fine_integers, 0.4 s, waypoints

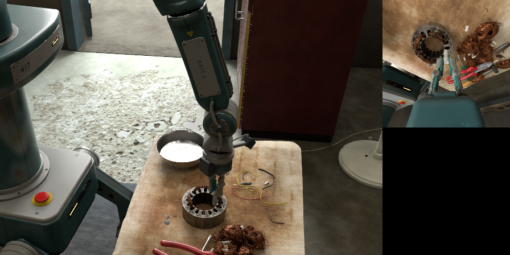R 530 22 507, 0 -2 -100, 80 -60 1, 9. Camera 632 -739 1233, -17 79 -58, 97 22 2
52973,2152,50671,27993,13935,-94,941

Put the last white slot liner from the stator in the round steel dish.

48819,9020,53414,27909,12860,-2305,651
